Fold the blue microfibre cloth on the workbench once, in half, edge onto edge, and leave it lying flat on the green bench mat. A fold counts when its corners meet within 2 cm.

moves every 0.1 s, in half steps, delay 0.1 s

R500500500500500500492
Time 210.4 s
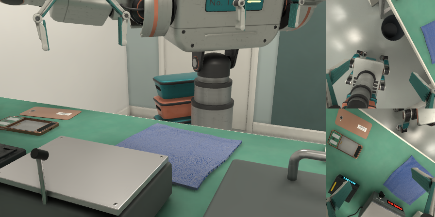C518 R458524424500600500594500535144e402489478 L562519460500600500406500465144e640462493

R511504494500492500500
R528510484500480500478
R550518472500462500500
R570524461500446500482
R589530449500432500500
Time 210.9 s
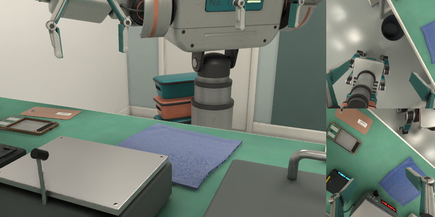C518 R465526420499600500586500552109e405482475 L562519460500600500406500465144e640461493

R605534441499420499476
R616536437500412497500e580438427
R620538436498408496473e587454422
R621540434498404496500e594464420
R621540434498400496469e599476420
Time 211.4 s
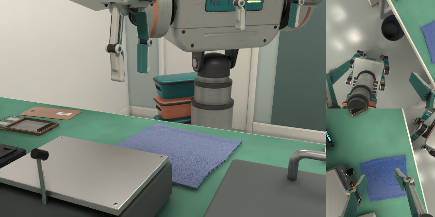C518 R488533407499600501540500592064e423469460 L562519460500600499406500465144e640461493

R618542434498394496500
R617546436498388496478
R611552436498382496500
R606556439497380497500e597514440
R592562449497380497500e585524447
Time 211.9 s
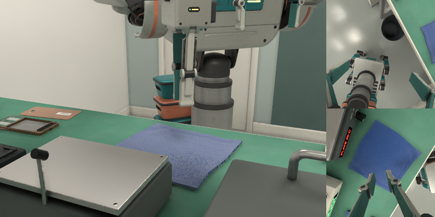C518 R511543394499600501461499592029e446466444 L562519460500600499406500465144e640461493

R579566458497382497500e571534454
R559570467497406497500
R543572477499440499500
R526566483499472499500
R514554491
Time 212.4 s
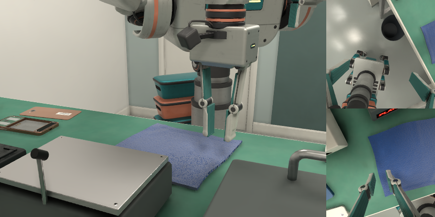C518 R524558388499600501416499554029e458473436 L562519460500600499406500465144e640461493

R507536495
hold
hold
hold
hold
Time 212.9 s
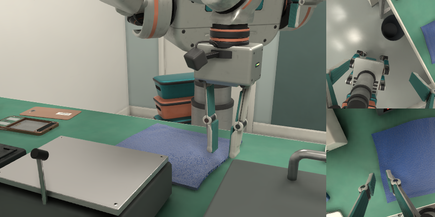C518 R525562387500600500416500554029e459475435 L562519460500600500406500465144e640461493

hold
R500510500
R501524499
R501534499500502500500
R501536499
R501528499
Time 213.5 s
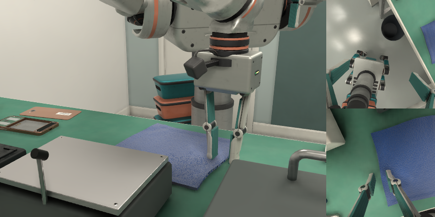C518 R525567387500600500416500554029e460477435 L562519460500600500406500465144e640461493

R501520499
R500516500
R500512500501500499493
R499510501
R496508502500500497485
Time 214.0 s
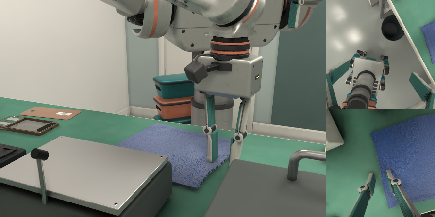C518 R525567387499600500416499555023e460477434 L562519460500600500406500465144e640462493

R496506502
R494504503499498499493
R493504505
R492504506500500500500
R489504506
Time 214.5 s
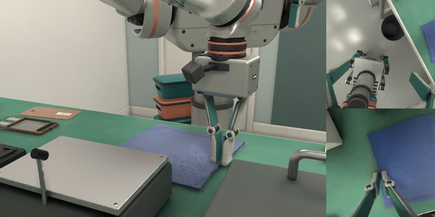C518 R524567387500600500416500554007e459477435 L563519460500600500406500465144e640462493

R489506506
R490506505500500500495
R492506503
R493506502
hold
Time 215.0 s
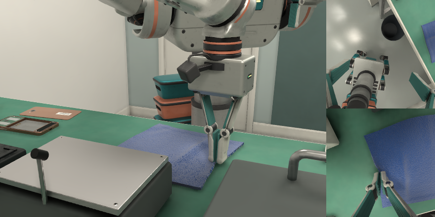C518 R523567388501600499416501554002e457477436 L562518460500600499406500465144e640461493

hold
R494490503
R485478508500500497500
R470466519497500492500
R455460529491500486500
R433466542488500481500
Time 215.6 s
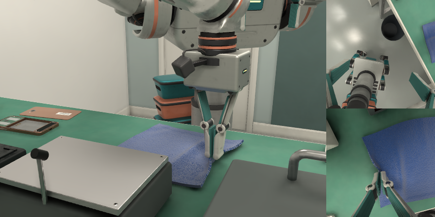C518 R520565390502600499416502554002e453476437 L563519460500600500406500465144e640461493

R422478551485500475500
R421492552486500474500e347548586
R430498547486500477500
R455500532492500485500
R477500517
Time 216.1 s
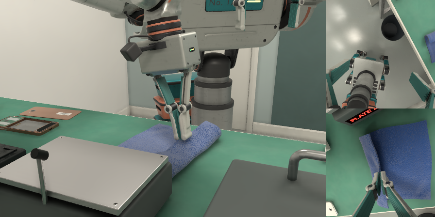C518 R504560400520597487418524552002e421483455 L562519460500600500406500465144e640462493

hold
hold
R500500500
hold
hold
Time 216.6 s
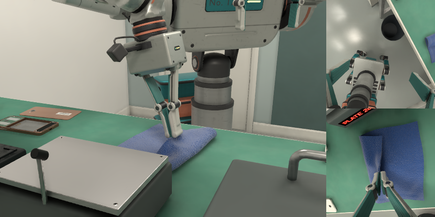C518 R502560401521597487419525552002e419483456 L562518460500600500406500465144e640461493

hold
hold
hold
hold
R482502511497500494500
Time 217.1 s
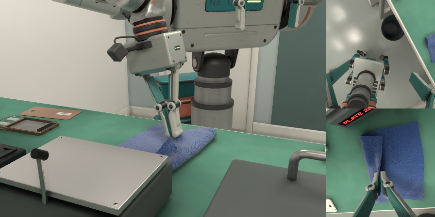C518 R502560401521597487419525552002e419483456 L562518460500600500406500465144e640461493

R461502522492498488500
R441502536488498481500
R430504542485498475500
R429508543483500474500
R431512543483500474500
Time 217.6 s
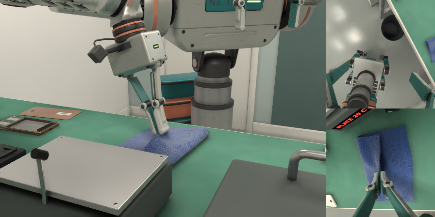C518 R493560407532592480422538549002e403499474 L562518460500600500406500465144e640462493

R437514540486500477500
R448516534488500481500e467606611
R462518525491500486500
R474520517495500490520
R485512508
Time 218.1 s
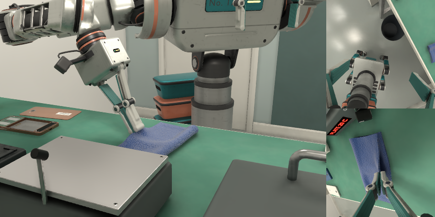C518 R481563414546584471429554545001e395521496 L562519460500600500406500465144e640462493

R490504505
R493498505
R492496506
R485496511
R477494514
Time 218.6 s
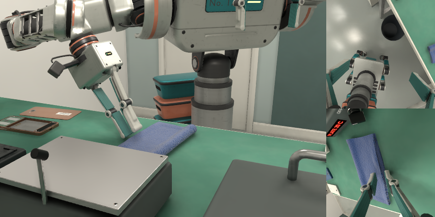C518 R479564415547583471430556545022e395523499 L562518460500600500406500465144e640462493

R470482519502500504500
R464466522506500508517
R460440520509500517500
R456420519515500525530
R454402518519500530500
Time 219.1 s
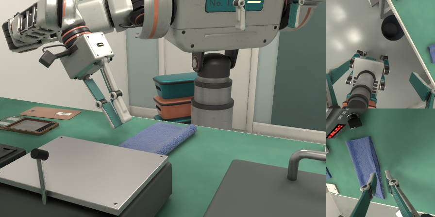C518 R473559419544585473428552546022e394524502 L562519460500600500406500465144e640462493

R456394516520500529523
R463398515517500526500
R468412512514500521500
R479442508509500514500
hold
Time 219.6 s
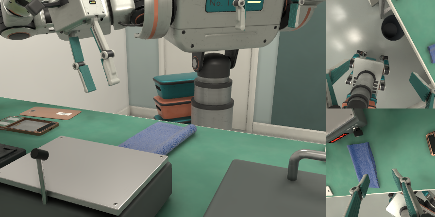C518 R463537422526595483420531551060e396511490 L562519460500600500406500465144e640462493

hold
hold
hold
hold
hold
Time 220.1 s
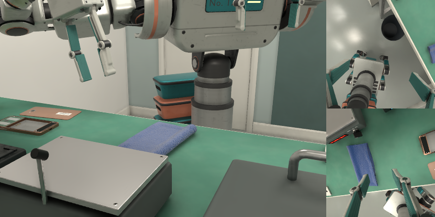C518 R463535423524596485419529551060e396510489 L562519460500600500406500465144e640462493

hold
hold
hold
hold
hold
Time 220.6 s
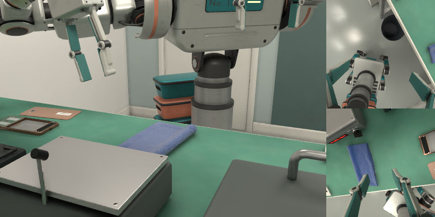C518 R463535423524596485419529551060e396510489 L562519460500600500406500465144e640462493

done
